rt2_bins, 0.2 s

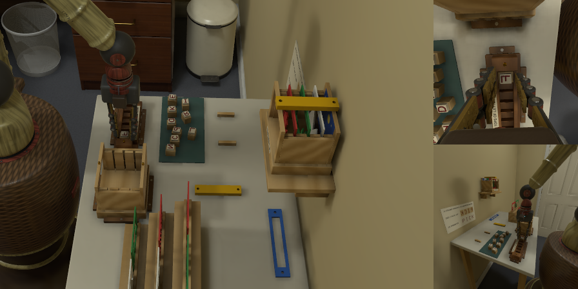R 332 79 856, -1 0 -100, -99 -14 1, 31. Camera 628 -911 1979, -3 66 -75, 99 12 6

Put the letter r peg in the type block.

0 129 128 135 128 128 128 194
